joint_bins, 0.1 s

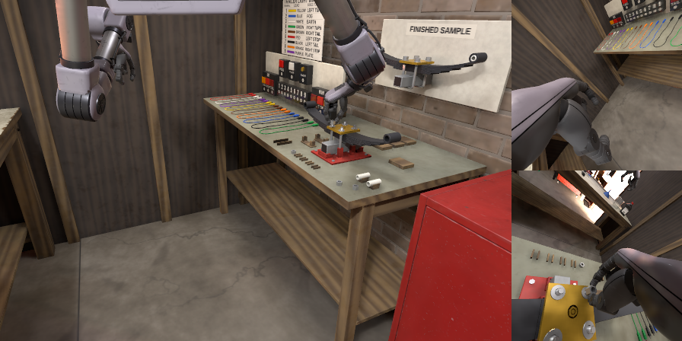R joints 17 36 72 73 -87 -95, 468 -435 994, 13 1 -99, 13 99 3, 4, tips 14 33 124, 22 59 125, 5 45 63, -12 43 56, -28 40 51. L joints 1 10 129 8 -92 6, 441 300 1143, 0 0 -100, -100 1 0, 38, tips 15 -10 115, 24 -82 117, 5 -43 74, -11 -40 66, -27 -38 59. Torso joints 758. Base. Camera -770 -140 1353, 91 -1 -41, -1 -100 -1

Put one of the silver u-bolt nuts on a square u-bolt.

128 128 128 128 128 128 0 128 128 128 128 128 128 128 128 128 128 128 128 128 128 128 128 128 128 128 128 128 100 128 128 128 128 128 128 128 128 128 128 128 128 128 128 128 128 128 128 128
